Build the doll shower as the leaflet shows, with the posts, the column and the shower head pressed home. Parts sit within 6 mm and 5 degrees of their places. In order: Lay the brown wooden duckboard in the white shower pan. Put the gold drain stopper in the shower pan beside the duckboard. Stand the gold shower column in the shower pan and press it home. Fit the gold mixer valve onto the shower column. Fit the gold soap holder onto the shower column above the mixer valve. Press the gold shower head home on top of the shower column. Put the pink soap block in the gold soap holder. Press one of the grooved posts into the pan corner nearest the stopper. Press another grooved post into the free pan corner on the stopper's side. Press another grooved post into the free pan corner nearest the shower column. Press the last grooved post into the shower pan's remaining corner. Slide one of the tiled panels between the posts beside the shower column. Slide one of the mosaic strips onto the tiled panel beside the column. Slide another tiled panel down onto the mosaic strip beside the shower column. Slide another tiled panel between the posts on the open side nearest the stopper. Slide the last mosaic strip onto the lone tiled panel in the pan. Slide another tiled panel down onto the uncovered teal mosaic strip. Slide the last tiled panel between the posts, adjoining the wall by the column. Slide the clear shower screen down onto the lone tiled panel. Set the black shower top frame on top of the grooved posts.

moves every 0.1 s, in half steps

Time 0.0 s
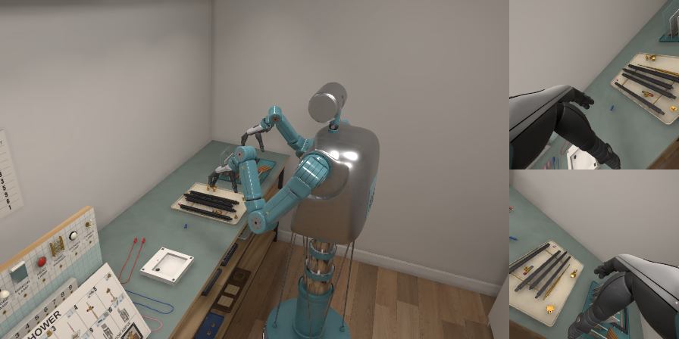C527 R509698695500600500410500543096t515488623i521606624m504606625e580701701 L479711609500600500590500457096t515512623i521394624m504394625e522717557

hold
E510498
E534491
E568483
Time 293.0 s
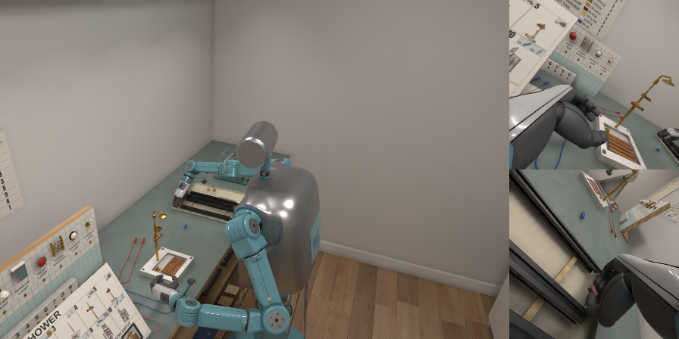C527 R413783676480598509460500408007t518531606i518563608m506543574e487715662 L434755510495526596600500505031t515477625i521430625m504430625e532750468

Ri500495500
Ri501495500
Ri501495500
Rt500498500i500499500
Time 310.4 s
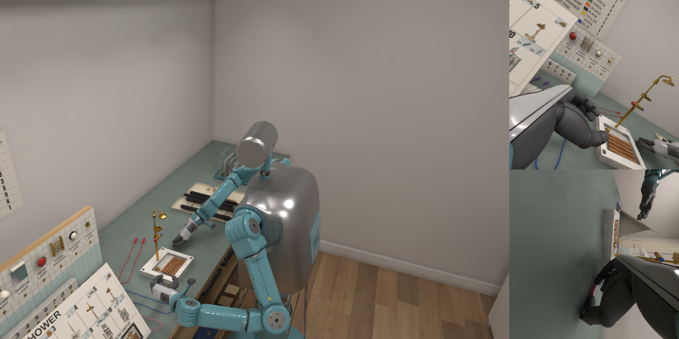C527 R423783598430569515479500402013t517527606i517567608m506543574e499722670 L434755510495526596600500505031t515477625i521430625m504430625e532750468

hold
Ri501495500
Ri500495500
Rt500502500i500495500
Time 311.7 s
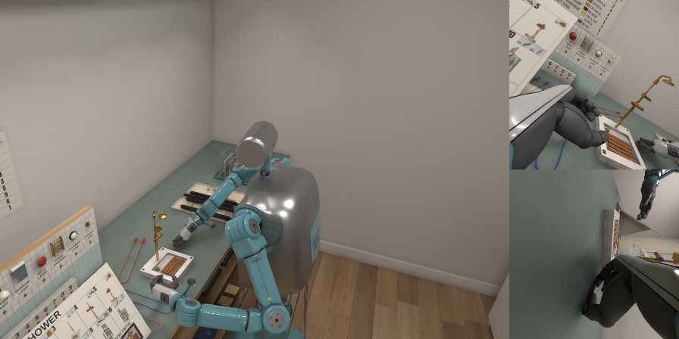C527 R423783598430569515479500402005t517532606i518561608m506544569e499722670 L434755510495526596600500505031t515477625i521430625m504430625e532750468

R500492500
R500486500
R500482500
R500480500
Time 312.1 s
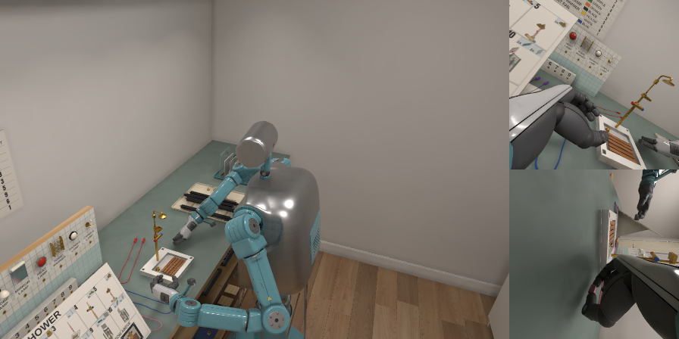C527 R423780598430569515479500402005t517532606i518561608m507544568e499721671 L434755510495526596600500505031t515477625i521430625m504430625e532750468

R500482500
R500490500
hold
hold
R502492500
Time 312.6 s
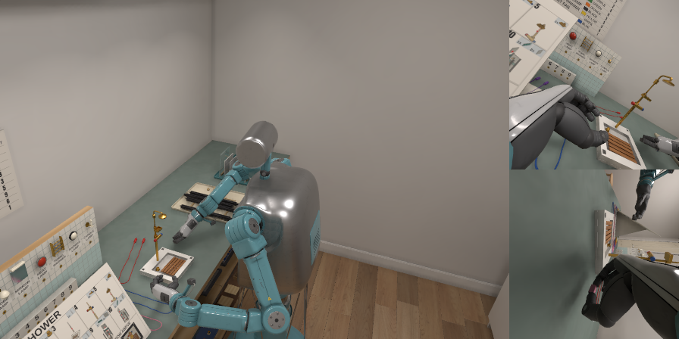C527 R423778598430569515479500402005t517532606i518561608m507544568e499719671 L434755510495526596600500505031t515477625i521430625m504430625e532750468

R504484499
R506472499
R509462494
R513452486500500502500
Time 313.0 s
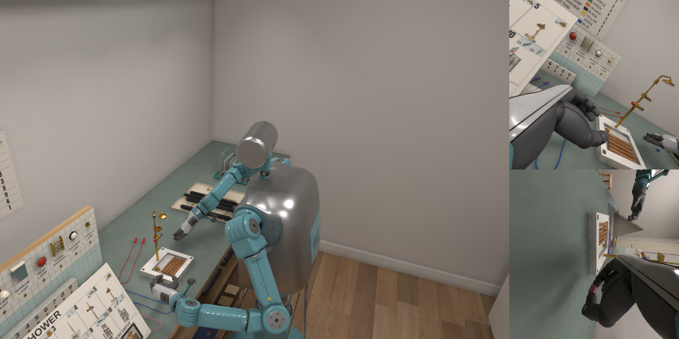C527 R424773598430569515479500402005t517532606i518561608m507544568e498716672 L434755510495526596600500505031t515477625i521430625m504430625e532750468

R515444478501502504500
R517438469502504508500
R516436459503506512500
R514436449503508514500e468500473
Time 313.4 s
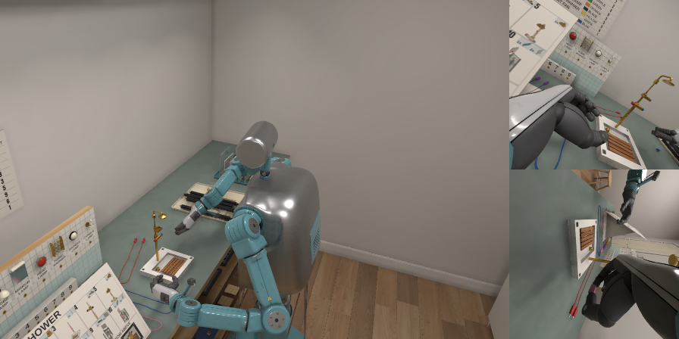C527 R428759591426565518476500403005t517532606i518561608m507544568e496714671 L434755510495526596600500505031t515477625i521430625m504430625e532750468

R513438445504508516500
R514438443506508517500
R514438443506510517500
R512440443504508516500
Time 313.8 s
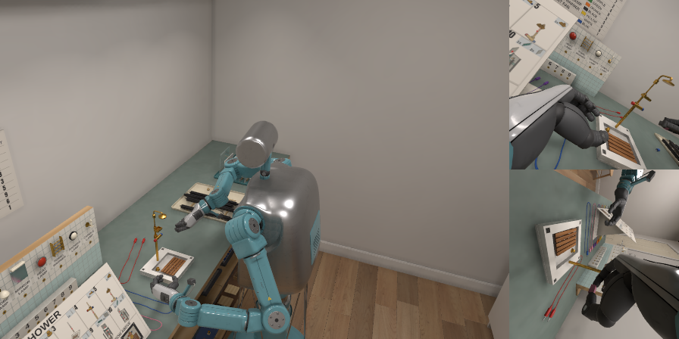C527 R431745580421555525470500405005t517532606i518561608m507544568e487715662 L434755510495526596600500505031t515477625i521430625m504430625e532750468

R508446442504508516500
R500454444505506513500e452490434
R493462448505506511500
R488472452502504510500
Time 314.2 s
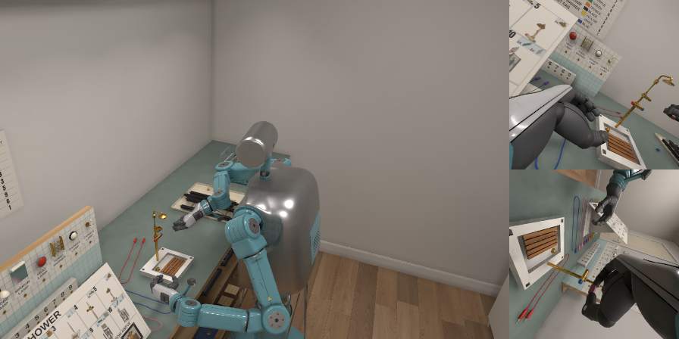C527 R431735568417547531465500406005t517532606i518561608m507544568e477714648 L434755510495526596600500505031t515477625i521430625m504430625e532750468

R482480453502502508500
R477486458501502506500
R476490463501502506500
R476492471
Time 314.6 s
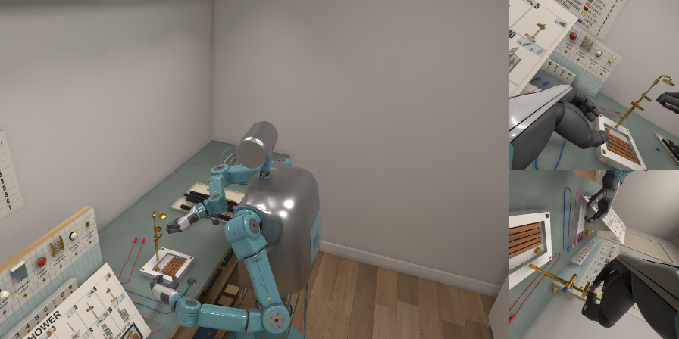C527 R426731559416542533463500407005t517532606i518561608m507544568e473713638 L434755510495526596600500505031t515477625i521430625m504430625e532750468

R478494479501500504500
R480498486e495490487
R483502492
R489502497
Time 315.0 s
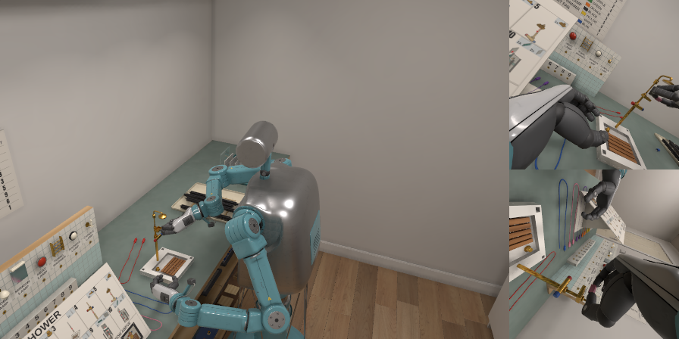C527 R422730556415541533463500407005t517532606i518561608m507544568e472712634 L434755510495526596600500505031t515477625i521430625m504430625e532750468

R494502500
R496500501
R498500500
hold
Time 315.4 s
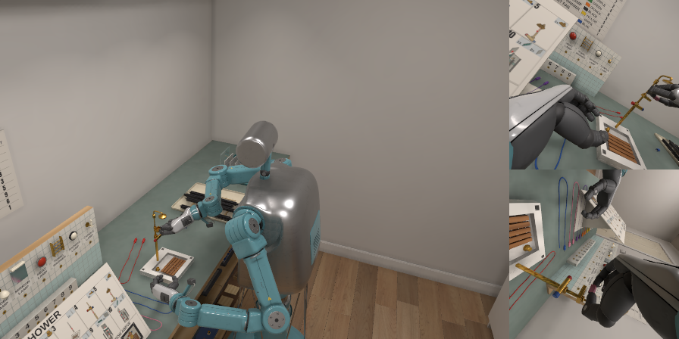C527 R421731556415541533463499407005t517532606i518561608m507544568e472712634 L434755510495526596600500505031t515477625i521430625m504430625e532750468

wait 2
R498500500
R496500501502500500500
R493502504
R491502504502502500500
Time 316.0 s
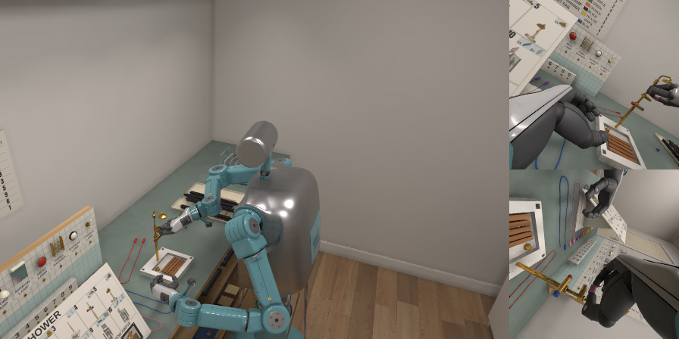C527 R420731556415541534463500407005t517532606i518561608m507544568e472711634 L434755510495526596600500505031t515477625i521430625m504430625e532750468

R489502505
R490502502502502500500
R491502504
R489502505500502500500t501500500
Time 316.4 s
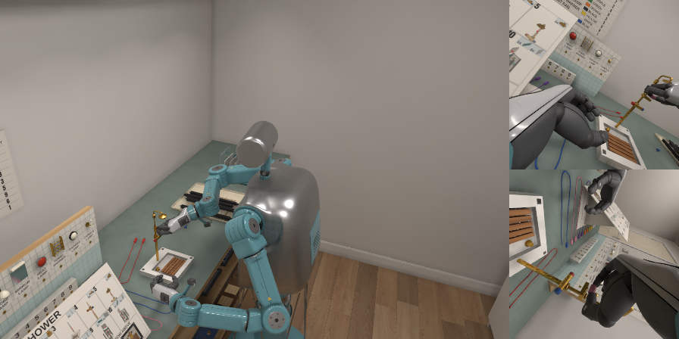C527 R418731557416541535462502408005t517532606i518561608m507544568e472711634 L434755510495526596600500505031t515477625i521430625m504430625e532750468

R489502505
R488502503
R489502505
R489500505
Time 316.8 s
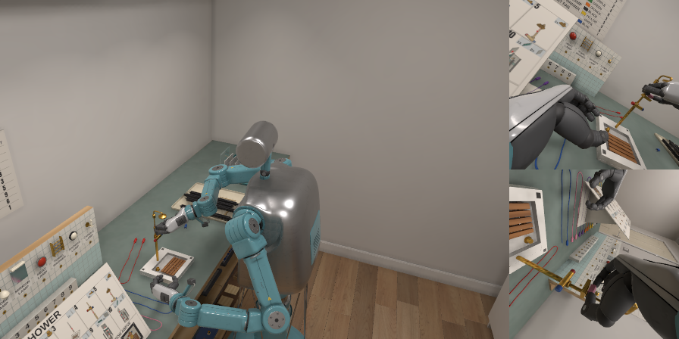C527 R415732558416541536461501408006t518531606i518560608m507544568e472711635 L434755510495526596600500505031t515477625i521430625m504430625e532750468

R491502504
R494502501
R498504500
hold
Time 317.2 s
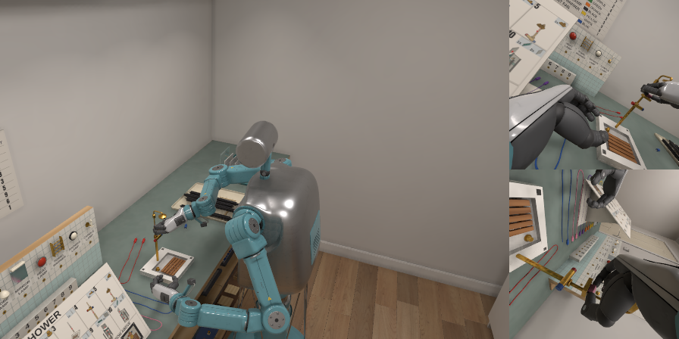C527 R414732558416541536461501408006t518531606i518560608m507544568e472711635 L434755510495526596600500505031t515477625i521430625m504430625e532750468

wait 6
R500502500
hold
hold
Rt499501500
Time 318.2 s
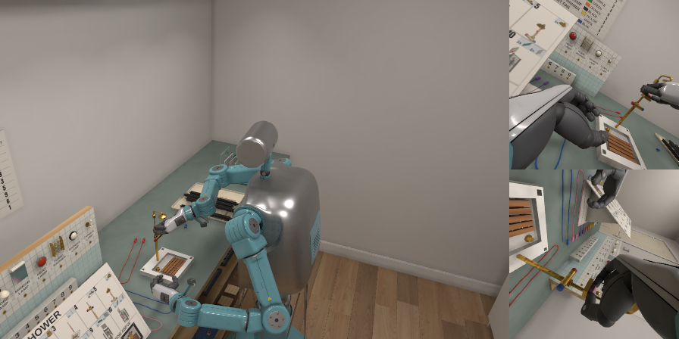C527 R414733558416541536461501408006t518531606i518560608m507544568e472712635 L434755510495526596600500505031t515477625i521430625m504430625e532750468

hold
hold
hold
Ri501499499
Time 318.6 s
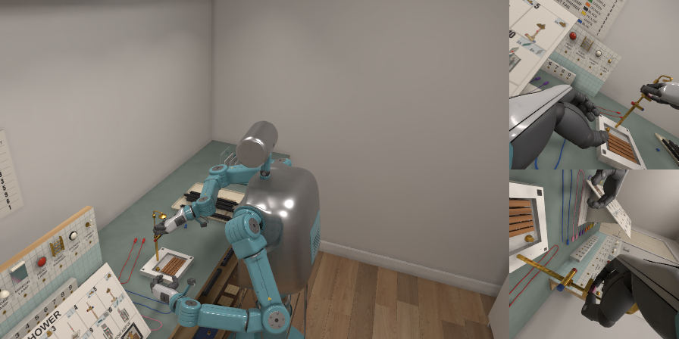C527 R414733558416541536461501408006t518531607i518560608m507544568e472712635 L434755510495526596600500505031t515477625i521430625m504430625e532750468

Rt501500500i500499500
Rt500499500i500501500
Rt500498500i499502500
Rt500497501i500503500
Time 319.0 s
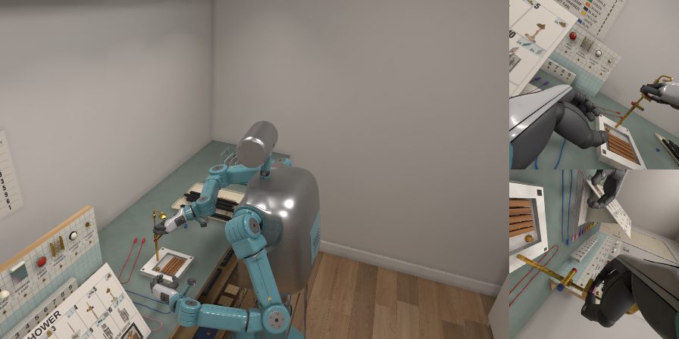C527 R414733558416541536461501408007t518530607i518561608m506544568e472712635 L434755510495526596600500505031t515477625i521430625m504430625e532750468

Rt500496501i500503500
Rt499495500i499505500m500500502
Rt499496501m500500504
Rt500499499m500500505
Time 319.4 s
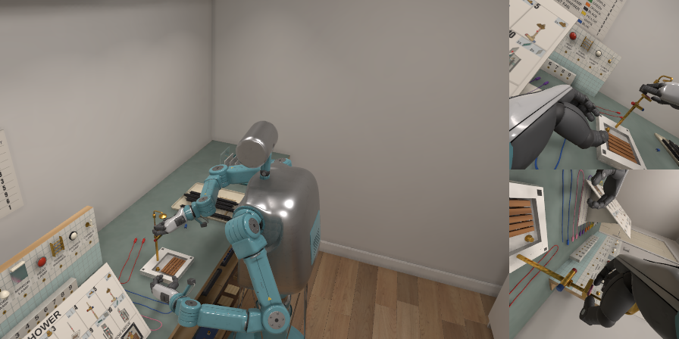C527 R414733558416541536461501408014t517526608i517566608m506543569e472712635 L434755510495526596600500505031t515477625i521430625m504430625e532750468

Rt500501499
Rm500500502
Rm500500501
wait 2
R501500498
R505500497
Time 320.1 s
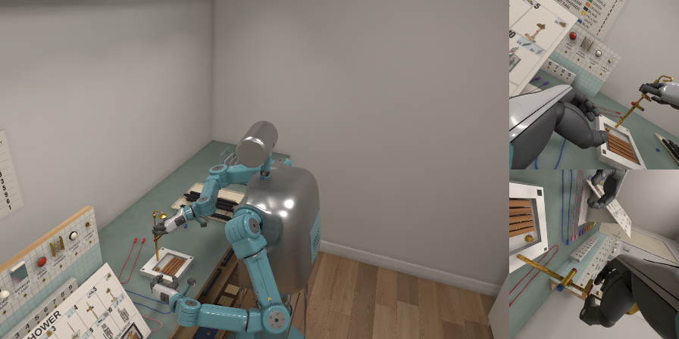C527 R414733558416541536461501408014t517526607i517568608m506543574e472712635 L434755510495526596600500505031t515477625i521430625m504430625e532750468

R511498495
R515498494t500499500i500501500
R519498493
R525498492
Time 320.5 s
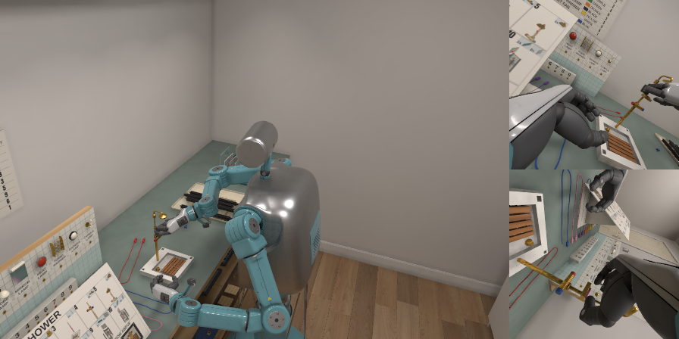C527 R417732557416541536461501408015t517525607i517568608m506543574e472712634 L434755510495526596600500505031t515477625i521430625m504430625e532750468

R533498492500502498500i500501500
R538498496499502496500t500499500i500502500e499498494
R540496511496504491500
R538496528492506484500t500498500
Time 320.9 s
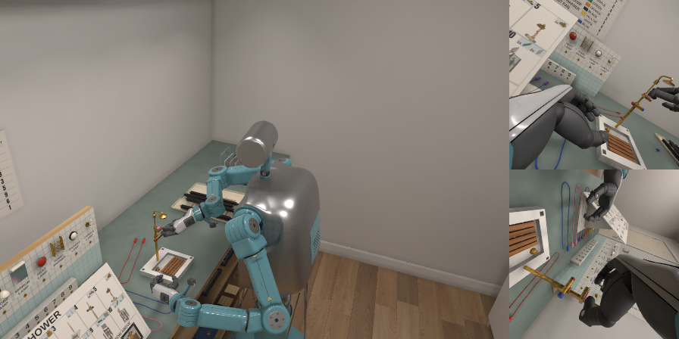C527 R425732557418544536460501408017t517525607i517570608m506543574e472712634 L434755510495526596600500505031t515477625i521430625m504430625e532750468

R534498545488510476500
R529498557487512472500t500498500i500501500
R527498557486512470500
R525500551487512472500
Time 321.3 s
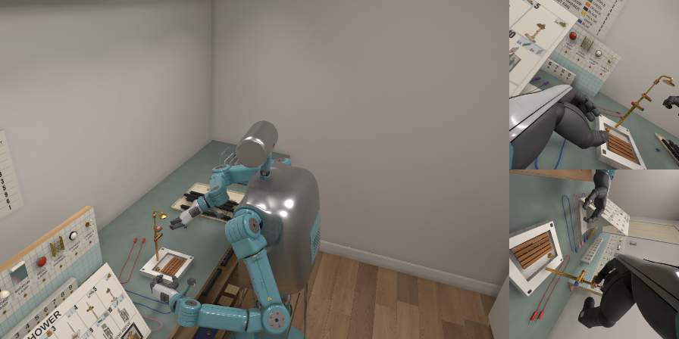C527 R432732566429560537454501411019t517523607i517571608m506543574e475714642 L434755510495526596600500505031t515477625i521430625m504430625e532750468

R519500541489510480500
R511500526493506487500
R505500513
R503500503500502498500
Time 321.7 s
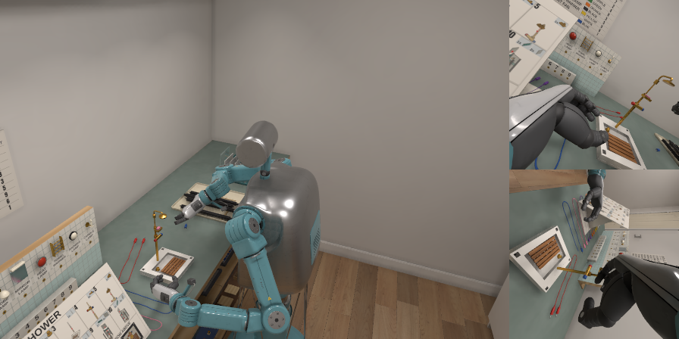C527 R436732574439571536450500414020t517522607i517571608m506543574e478715647 L434755510495526596600500505031t515477625i521430625m504430625e532750468

R500500500
hold
hold
hold
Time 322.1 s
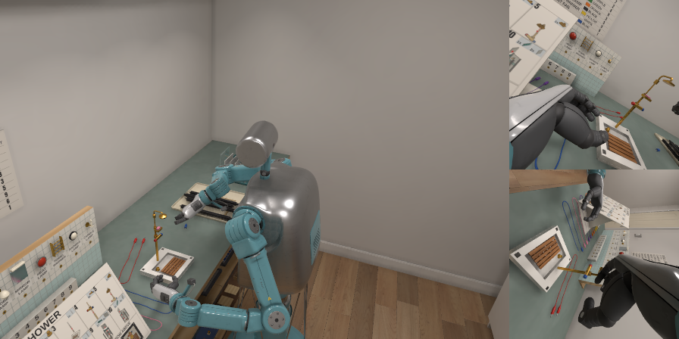C527 R436732574440571536449501414020t517522607i517571608m506543574e478715647 L434755510495526596600500505031t515477625i521430625m504430625e532750468

R501502510500500498500
R500504523497498495500t500499500i500501500
R500508541493496489500e525498549
R502512557492496485500
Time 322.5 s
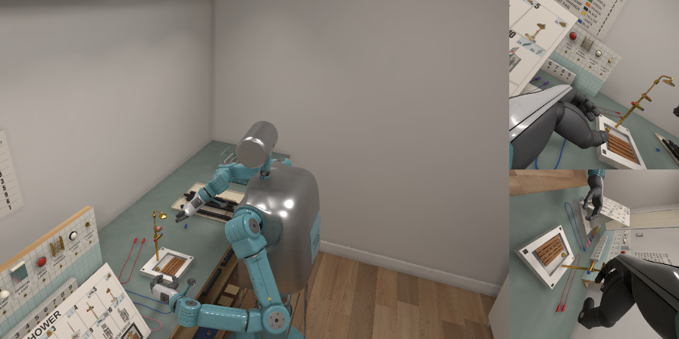C527 R436733578442574534450501413020t517522607i517572608m506543574e481715653 L434755510495526596600500505031t515477625i521430625m504430625e532750468

R502514574491494482500t499499500
R502516582489494480500t499498500i499501500
R502516588488494478500
R502518588488494476500i500502500
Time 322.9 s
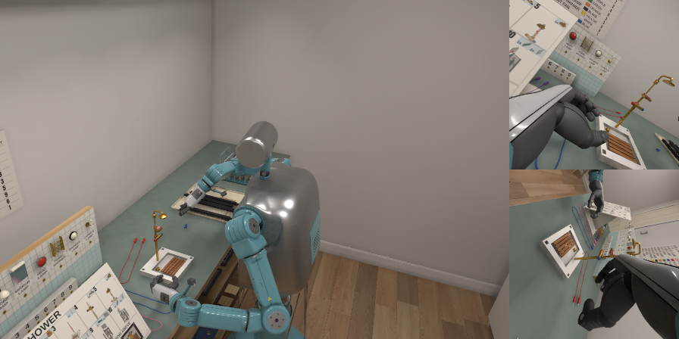C527 R437738597454585524455501411023t516520607i516573608m506543574e494715669 L434755510495526596600500505031t515477625i521430625m504430625e532750468

R500520589488494478500
R501520586488494478500
R501522584491494480500
R502522582491494480500
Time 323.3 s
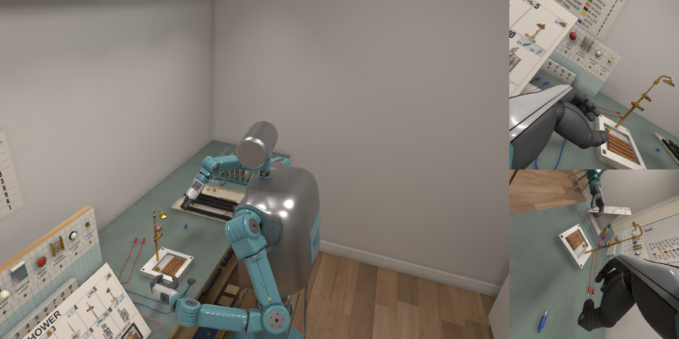C527 R438742615467593515459500409024t516520607i517574608m506543574e508712680 L434755510495526596600500505031t515477625i521430625m504430625e532750468

R503524578491496482500
R505524575494496483500
R507526575494496483500
R505526575494496483500
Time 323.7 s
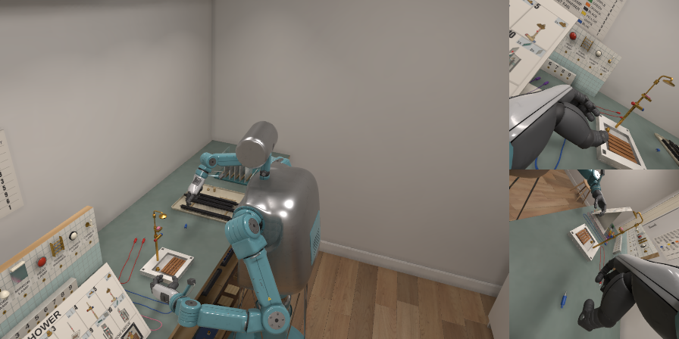C527 R439748631479597509462500407024t516520607i517574608m506543574e517711685 L434755510495526596600500505031t515477625i521430625m504430625e532750468

R504528573494496483500
R504528573494496483500e509494504
R504526573494496483500
R504524573496496483500
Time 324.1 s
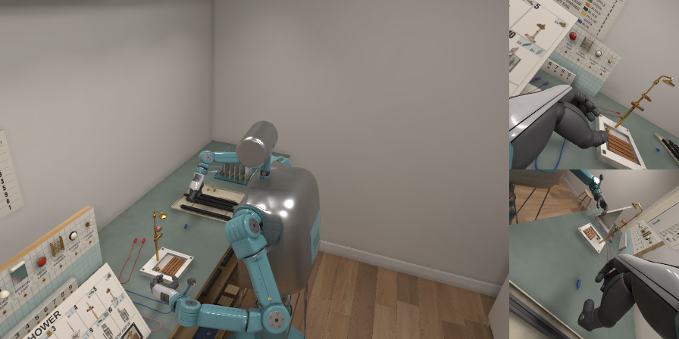C527 R441753647491600503465500406024t516520607i517574608m506543574e519710685 L434755510495526596600500505031t515477625i521430625m504430625e532750468

R504524563496498484500
R501518553497498486500
R502514539498498490500
R500508525499498494500
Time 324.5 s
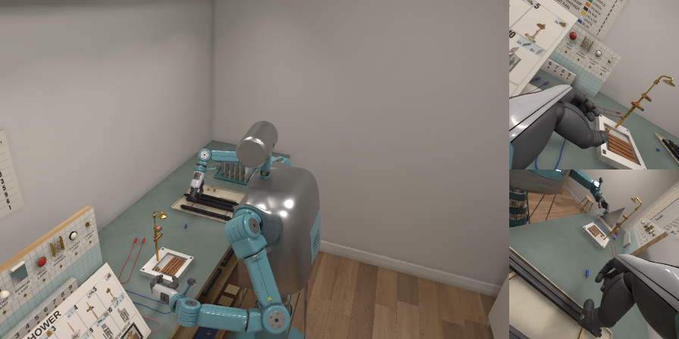C527 R442757657499600500467500406024t516520607i517574608m506543574e517711685 L434755510495526596600500505031t515477625i521430625m504430625e532750468

R501504512
hold
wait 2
Rt500499500i499501501m500500501
Rt501495508i499508510m499501512
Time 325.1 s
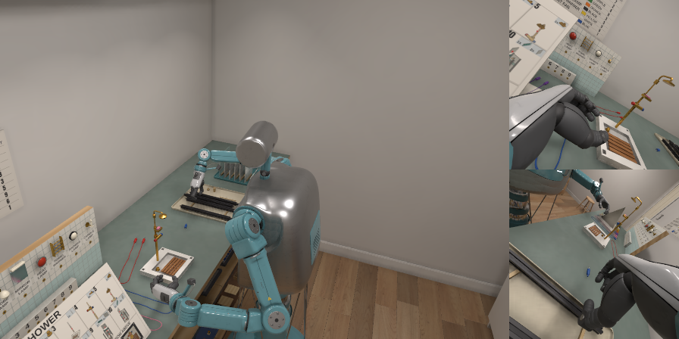C527 R442757658500600500467500406024t516520607i517574608m506543574e517711684 L434755510495526596600500505031t515477625i521430625m504430625e532750468

Rt503484516i501519516m498512533
Rt501475516i502524514m498541547
Rt498474509i504519507m498555540
Rt498482502i504510502m500547520
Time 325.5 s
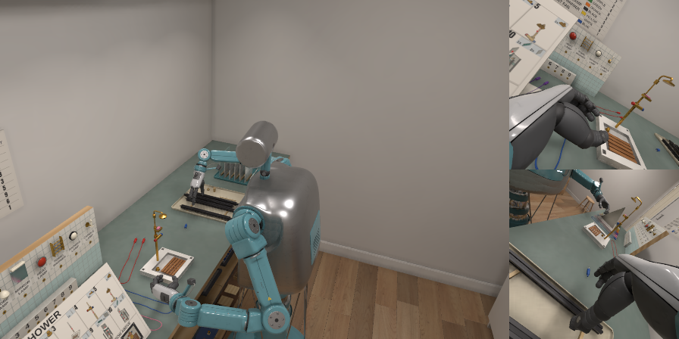C527 R442757658500600500467500406085t517493624i519601625m504586625e517711684 L434755510495526596600500505031t515477625i521430625m504430625e532750468

Rt498492499i503506499m500529503
Rt499497499m500514499
hold
R500504500t499503501i501500500m500499500
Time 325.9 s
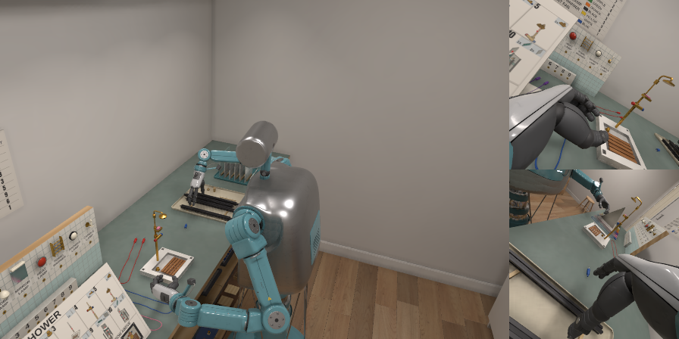C527 R442757658500600500467500406096t515488623i521602626m504606625e517711684 L434755510495526596600500505031t515477625i521430625m504430625e532750468

R500508502
R499514502t500509501i500497500m500495500
R499520504t500507501i500493500m500492500
R499524504t500510500i500493499m500488500
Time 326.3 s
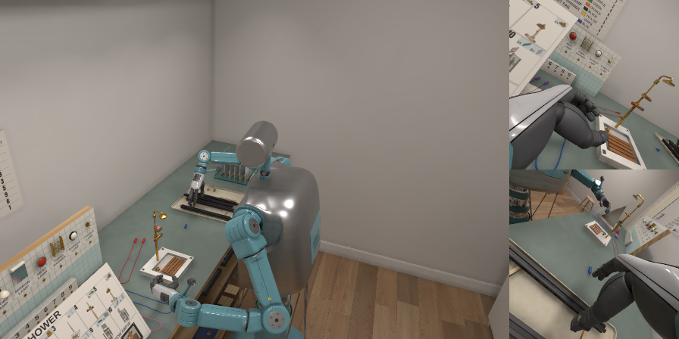C527 R442761659500600500467500406085t515497625i521594627m504598625e517712684 L434755510495526596600500505031t515477625i521430625m504430625e532750468

R501526504t500511500m500488500
R501526504t500510500i500495499m500488500
R500524506t500511500i500490500m500488500
R500524506t500511500i500489500m500488500
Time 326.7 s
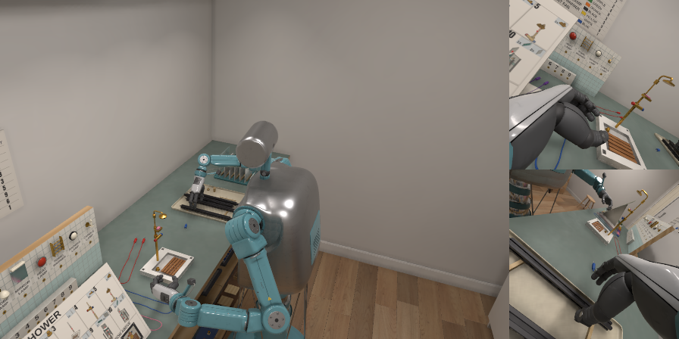C527 R442766659500600500467500406060t515509625i521585626m504583625e516714683 L434755510495526596600500505031t515477625i521430625m504430625e532750468

R501526504t500510500i500490500m500488500
R500526502500502500500t500509500i500489500m500488500
R500524500t500509500i500488500m500495500
R500522500t500509500i500494500m500494500
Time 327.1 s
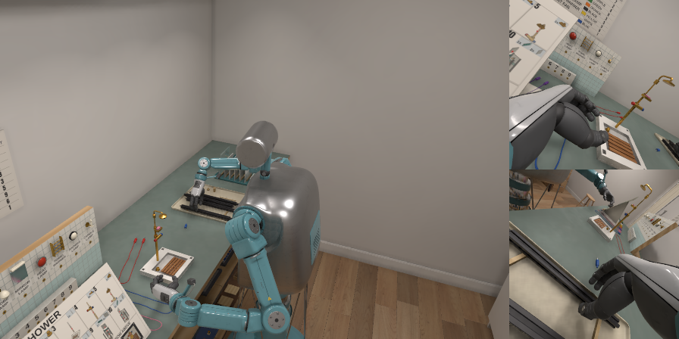C527 R442771660500600500466500406036t515520625i521572626m504572626e516716682 L434755510495526596600500505031t515477625i521430625m504430625e532750468

R500516500t500503500i500494500
R500510500t500504500
Rt500503499i500495499
Rt500503500i500499500
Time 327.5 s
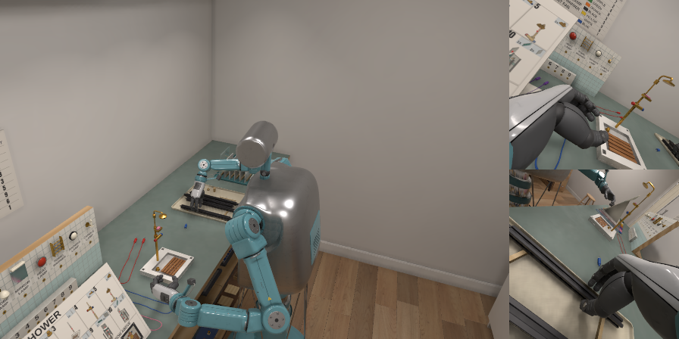C527 R442773660500600500466500406027t515525624i521567625m504568626e516717682 L434755510495526596600500505031t515477625i521430625m504430625e532750468

hold
Ri500501500
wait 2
Rt500503500i500498500m500499500
R502502500t500507498i500496499m500498499
R502504500t500502500i500499500m500499500
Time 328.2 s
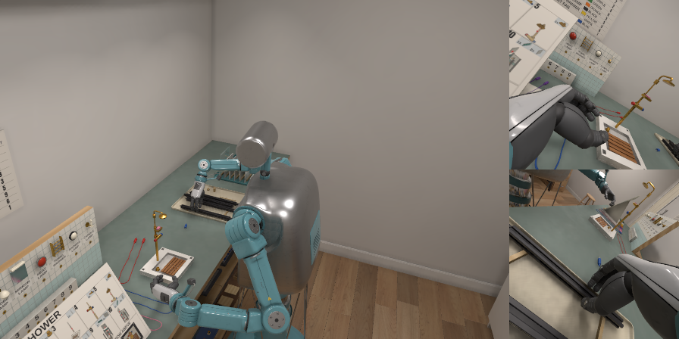C527 R442774660500600500466500406021t515530624i521565625m504567625e517717682 L434755510495526596600500505031t515477625i521430625m504430625e532750468

R502506501t500505499i500498500m500498500
R500506502t500498500
R500506500t500502500
R500506498t500498500m500499500
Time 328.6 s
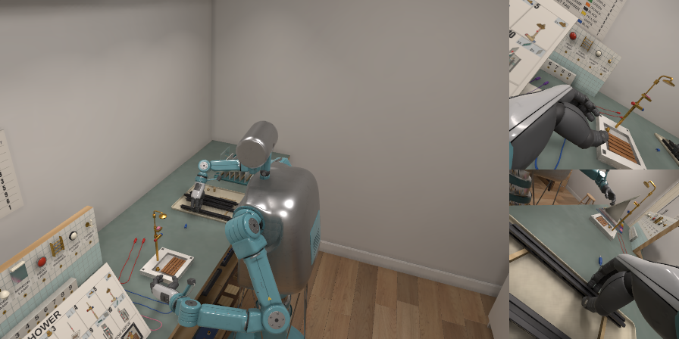C527 R442775660500600500466500406019t515531624i521564625m504566625e517718682 L434755510495526596600500505031t515477625i521430625m504430625e532750468

R500506500
R500506500i500501500
R500506500
R500506500
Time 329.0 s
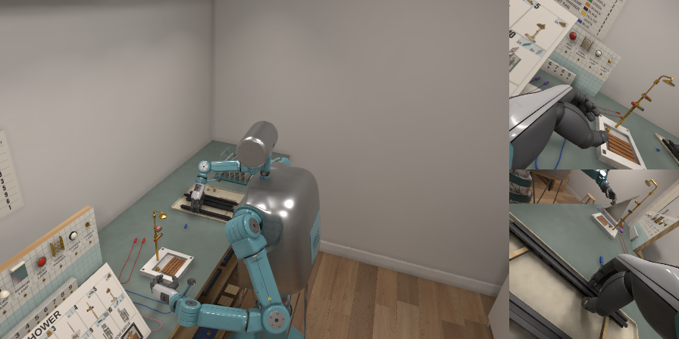C527 R442776660500600500466500406020t515529624i521565625m504565625e516719682 L434755510495526596600500505031t515477625i521430625m504430625e532750468

R500506500
hold
R500500500
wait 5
Rt500502500i500498500m500497500
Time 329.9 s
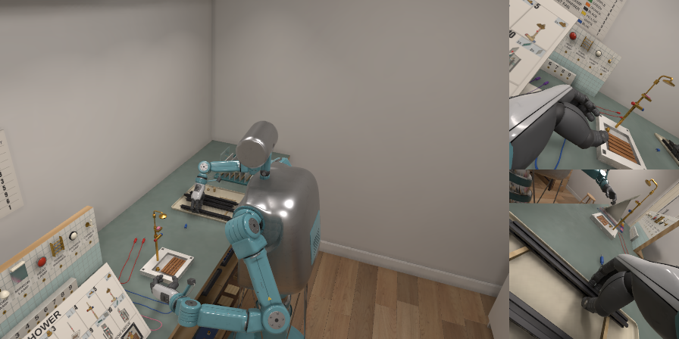C527 R442776660500600500466500406020t515529624i521565625m504564625e516719681 L434755510495526596600500505031t515477625i521430625m504430625e532750468

Rt500504500i500496500m500496500
Rm500495500
Rt500503500i500496500m500495500
R500500502t500498500i500496500m499500500
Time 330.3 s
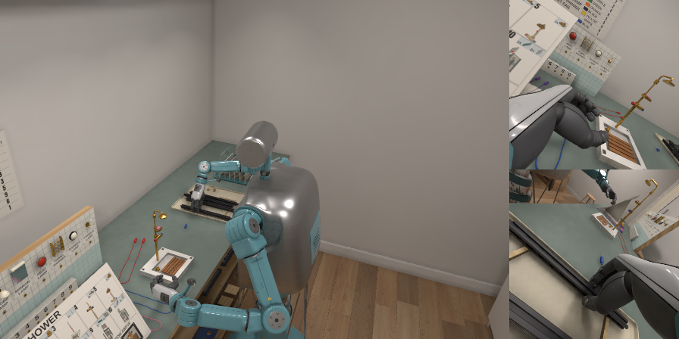C527 R442776660500600500466500406013t515532624i521561625m504560626e516719681 L434755510495526596600500505031t515477625i521430625m504430625e532750468

Ri500496500m500501500
Rt500501500i500499500m500499500
Rt500509498i500497499m501496499
Rt501515496i500494497m500494498
